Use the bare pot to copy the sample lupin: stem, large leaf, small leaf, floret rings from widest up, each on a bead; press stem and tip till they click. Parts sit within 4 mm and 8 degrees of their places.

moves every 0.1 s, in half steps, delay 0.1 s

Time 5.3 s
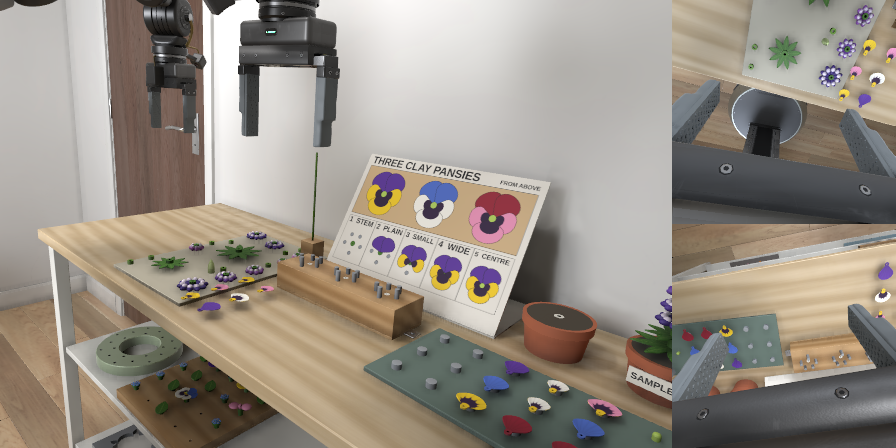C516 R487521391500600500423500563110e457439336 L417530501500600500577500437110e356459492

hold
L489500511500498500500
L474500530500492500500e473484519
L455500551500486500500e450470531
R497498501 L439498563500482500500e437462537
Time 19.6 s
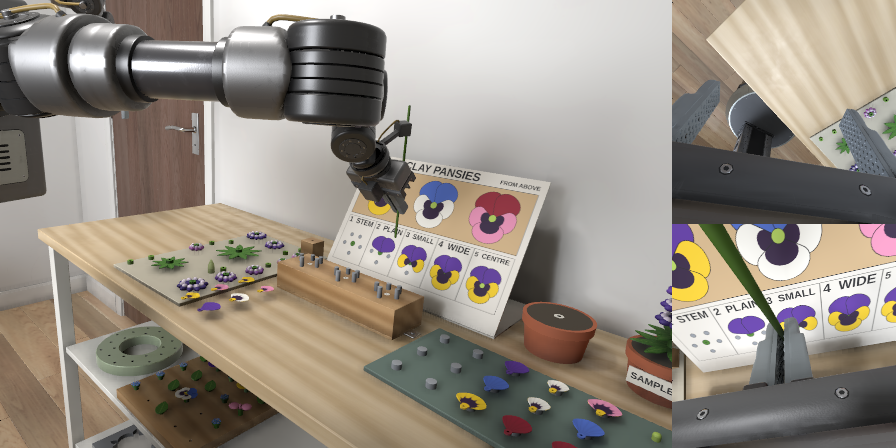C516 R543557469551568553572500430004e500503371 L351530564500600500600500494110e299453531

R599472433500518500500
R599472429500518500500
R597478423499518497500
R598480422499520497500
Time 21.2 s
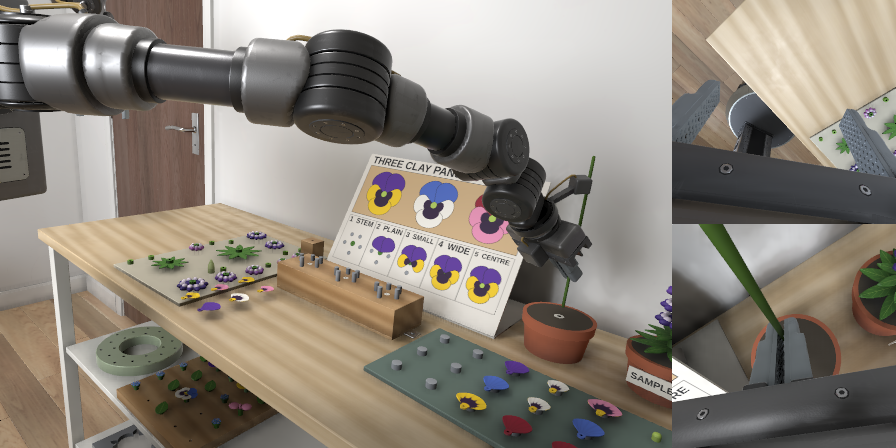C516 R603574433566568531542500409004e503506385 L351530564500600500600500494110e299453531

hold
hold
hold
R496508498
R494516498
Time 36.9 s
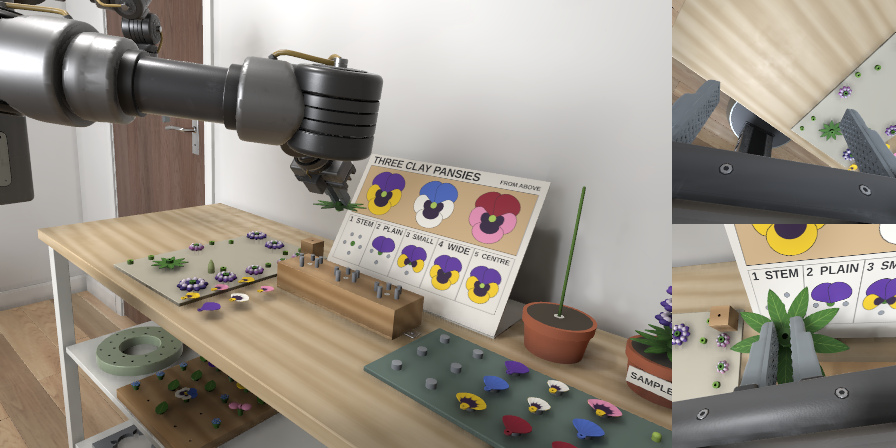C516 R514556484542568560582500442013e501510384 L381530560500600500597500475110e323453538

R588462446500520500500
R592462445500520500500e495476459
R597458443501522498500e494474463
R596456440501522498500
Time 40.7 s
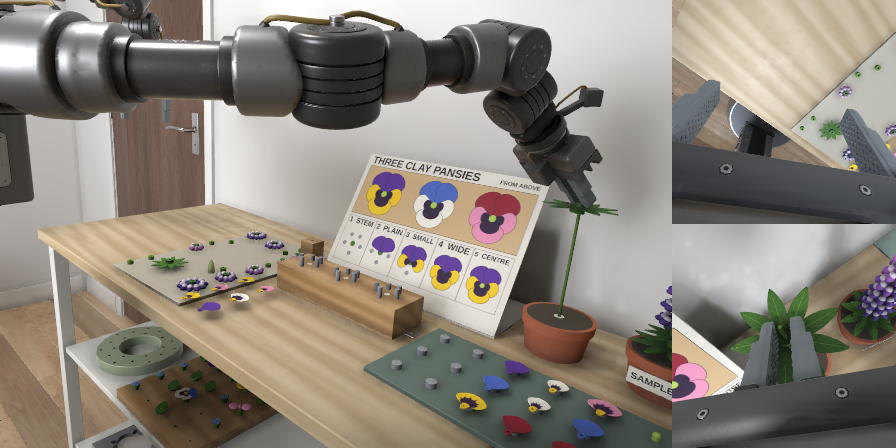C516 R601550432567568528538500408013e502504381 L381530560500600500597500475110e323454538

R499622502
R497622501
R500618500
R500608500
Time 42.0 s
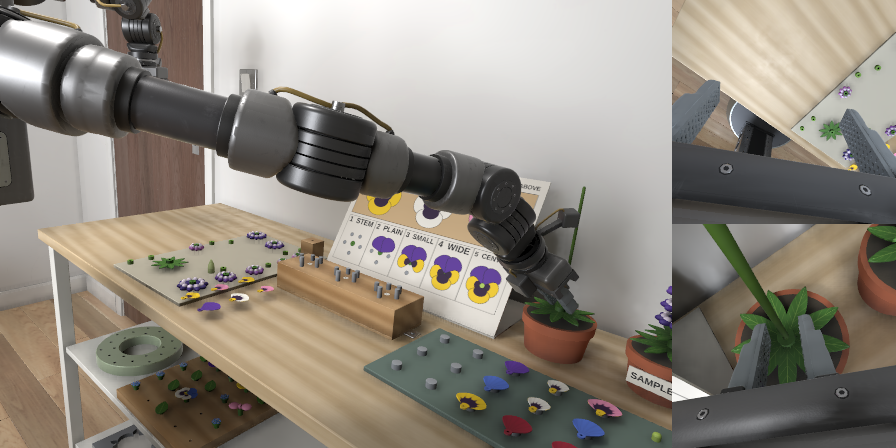C516 R601585432567568529539500408027e500522386 L381530560500600500597500475110e323454538

R459478483
R429464477
R405456484500498500500
R388458503500490500500
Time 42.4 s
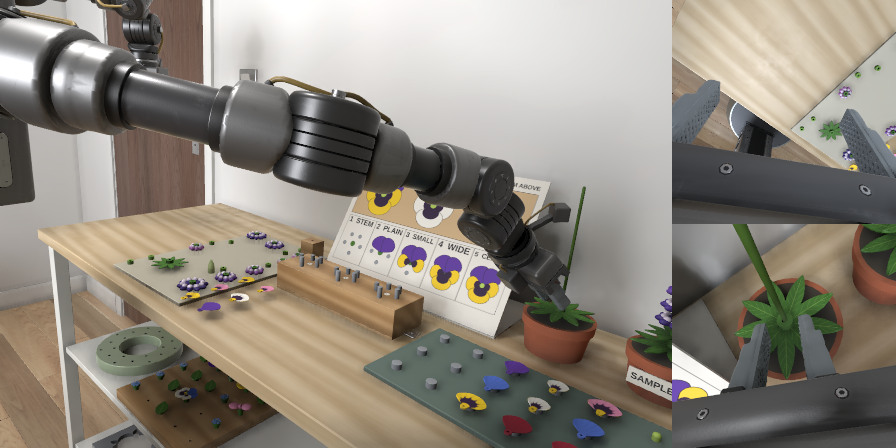C516 R592581429568568528538500408027e499517367 L381530560500600500597500475110e323454538

R382468524500480500500
R381482546500472500500
R382490555499468502504
R384494556499468502500
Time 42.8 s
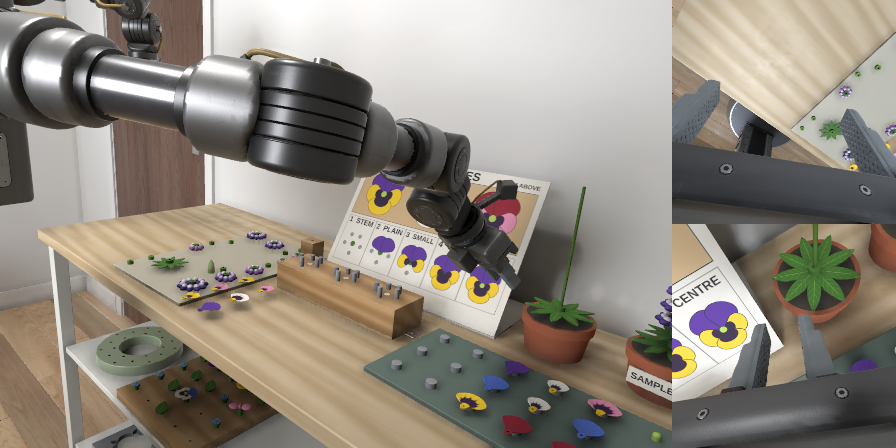C516 R567575436563568538552500415027e495512355 L381530560500600500597500475110e323454538

R384494554499466502500
R382496555500466500500
R381498557500466500500
R380498558502468501500
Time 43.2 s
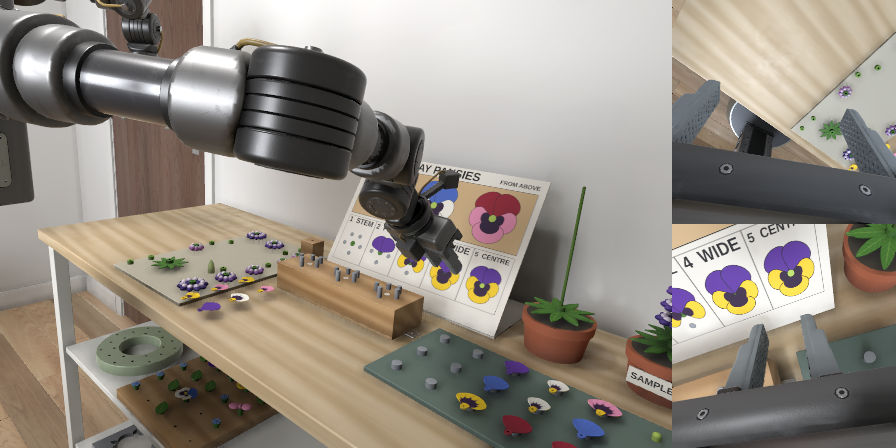C516 R545575446553568550569499428031e494511351 L381530560500600500597500475110e323454538

R380498558502468501500
R380500558500468500503
R380502558499468502500
R381502561499468502500e513508527
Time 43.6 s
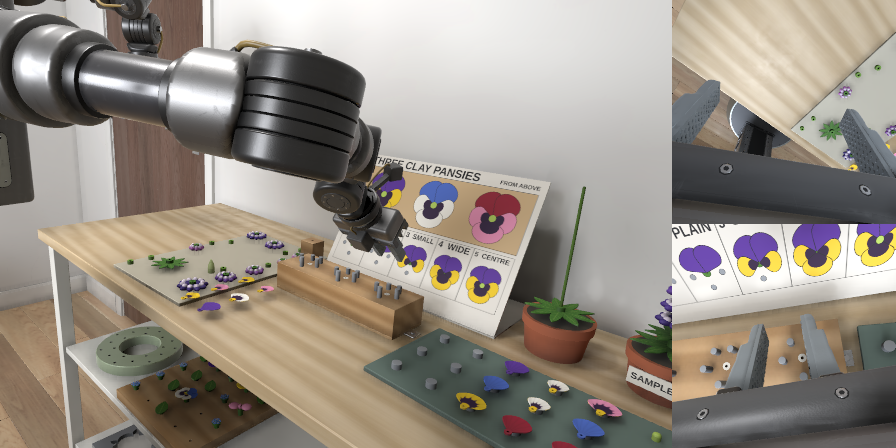C516 R525575455543568559581499442031e495513353 L381530560500600500597500475110e323454538

R382502564499466502497
R388500566500468500500
R390504571500468500500
R393506575502468501500
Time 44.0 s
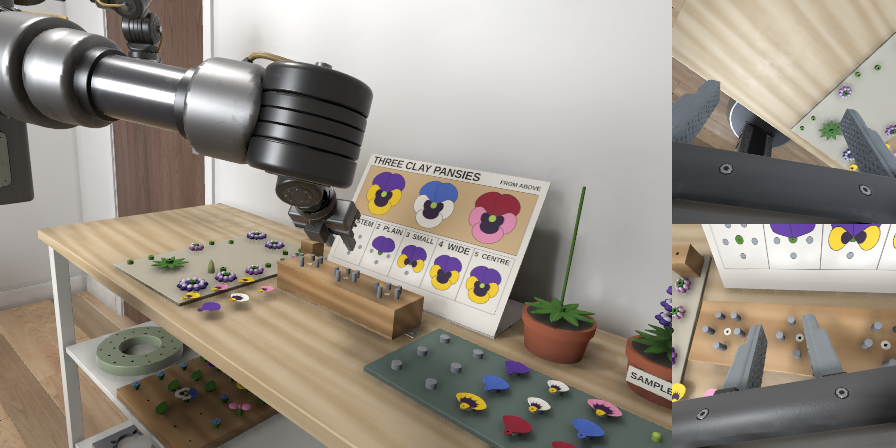C516 R503575468529568567592500460031e497516362 L381530560500600500597500475110e323453538

R393510575500468500500
R390514571500468500500
R386516565500468500500e506530580
R382518555499468502500e503528577
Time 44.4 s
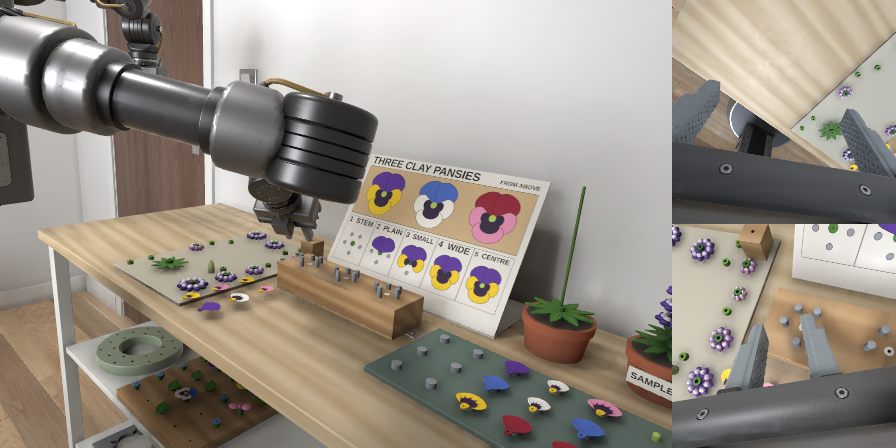C516 R479578483513568572599500483031e499523377 L381530560500600500597500475110e323453538

R379516545500470500500e500530574
R375516535500470500500e497532570
R372512527502468501500
R370510520500468500500
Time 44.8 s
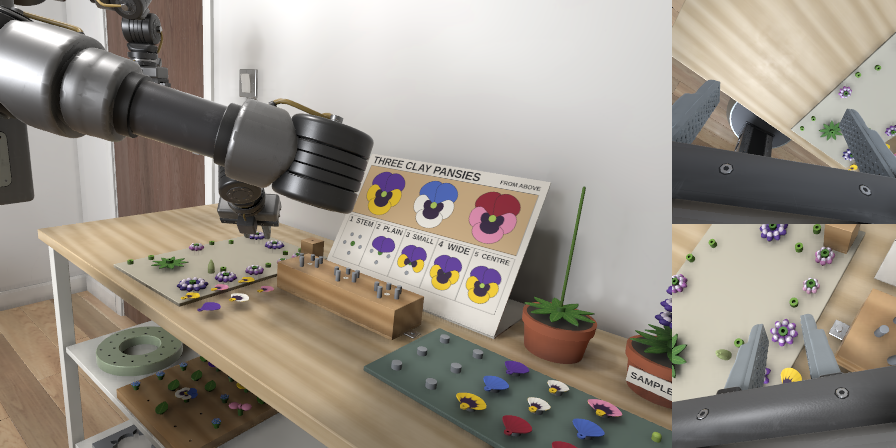C516 R456581491498568573600500503031e498528391 L381530560500600500597500475110e323453538

R368512515500468500500
R368516515500470500500
R372524516499472502500
R378534518499480502500e463548584
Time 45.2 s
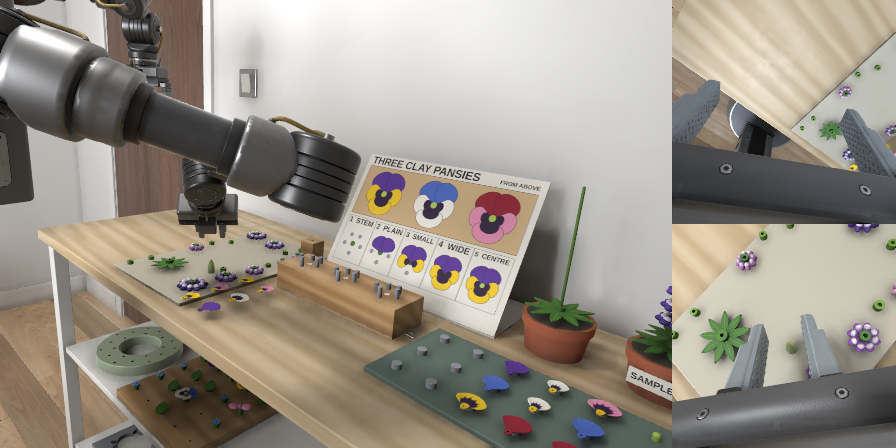C516 R434583494485568572598499521031e494536406 L381530560500600500597500475110e323453538

R395542517
R426548517
R460544518
R485530511
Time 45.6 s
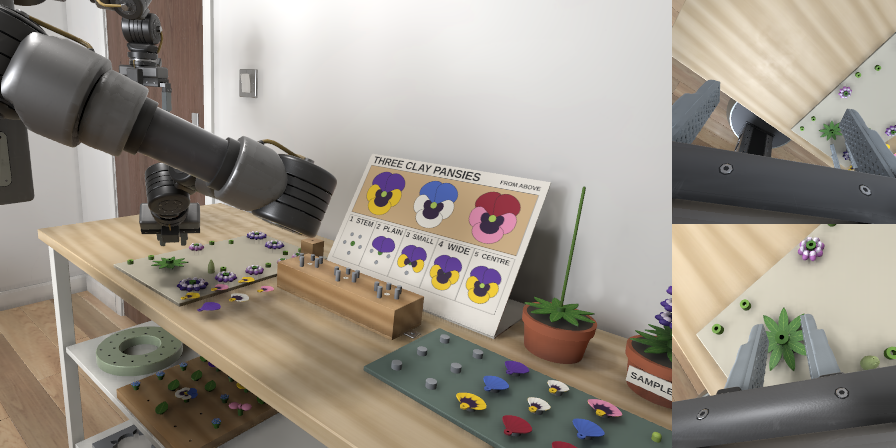C516 R415592498480568570596500527031e487546416 L380530560500600500597500475110e323453538

hold
hold
hold
hold
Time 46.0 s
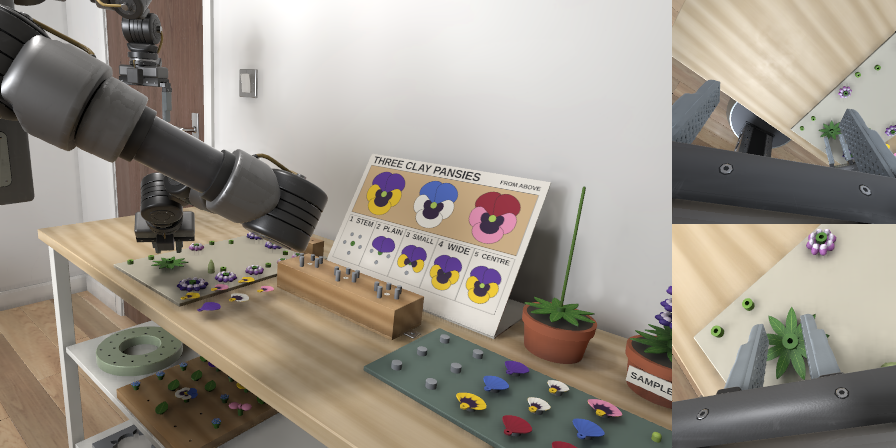C516 R414594498480568570596500527031e486548416 L381530560500600500597500475110e323453538

R502510501
R504520502
R504524500
R502520501
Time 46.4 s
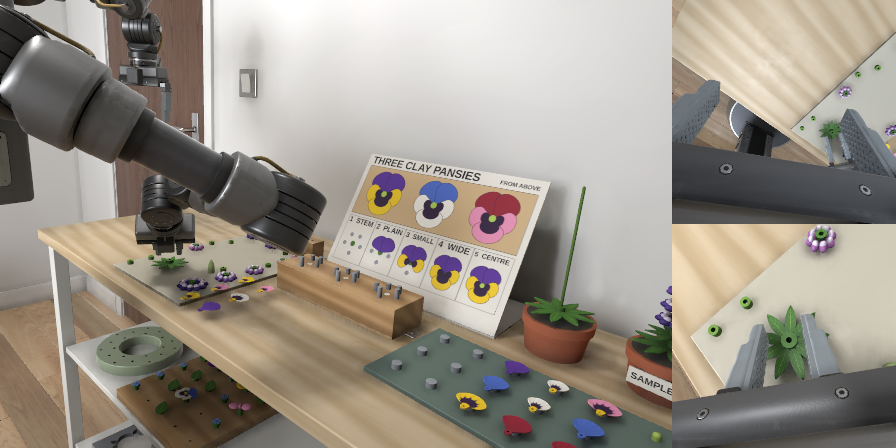C516 R415597498480568570596500527031e485550414 L381530560500600500597500475110e323453538

R500516500
hold
R498504499
hold
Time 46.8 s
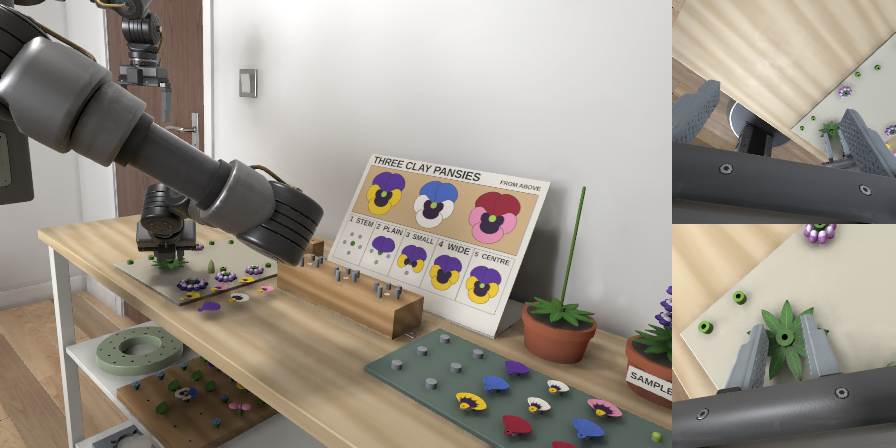C516 R415599498480568570596500527031e484552412 L381530560500600500597500475110e323453538

hold
R500500500500500500477
hold
hold
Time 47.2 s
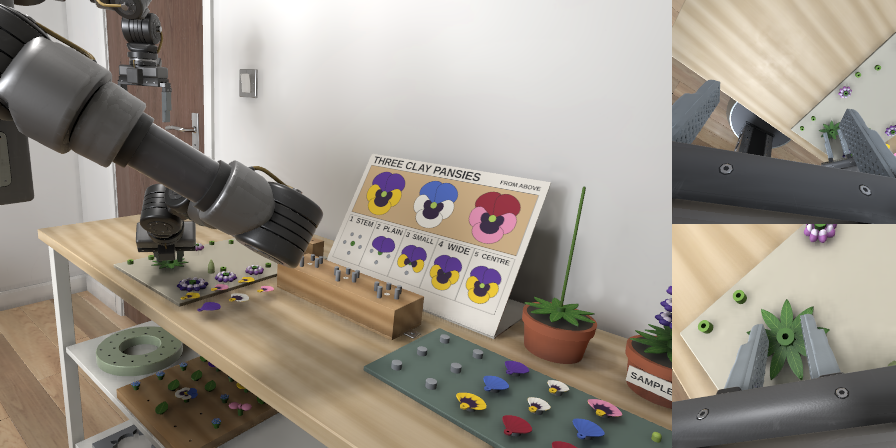C516 R415599498480568570596500527026e484553412 L381530560500600500597500475110e323453538

hold
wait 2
R500496500
R503478499
R509456499
